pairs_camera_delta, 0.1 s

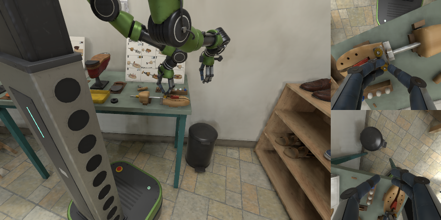R 223 -176 894, -1 83 55, 28 54 -80, 23, tips 0 -21 146, 12 19 146, -12 19 146. L -1 -105 884, -2 83 56, -87 -30 40, 5, tips 0 12 145, 12 -10 146, -12 -11 146. Base. Camera 1265, 2 -83 -56

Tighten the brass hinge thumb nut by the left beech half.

R: position x=+0 y=+0 z=+0 grip=-1 thumb thumb_x=+0 thumb_y=+0 thumb_z=+0 index index_x=+0 index_y=+0 index_z=+0 middle middle_x=+0 middle_y=+0 middle_z=+0 | L: position x=+0 y=+0 z=-1 rotation rx=-0.1 ry=+0.0 rz=+0.1 grip=+6 thumb thumb_x=+0 thumb_y=+4 thumb_z=+0 index index_x=+0 index_y=-4 index_z=+0 middle middle_x=+0 middle_y=-4 middle_z=+0 | base forward=+0 left=+0 turn_left=+0.0
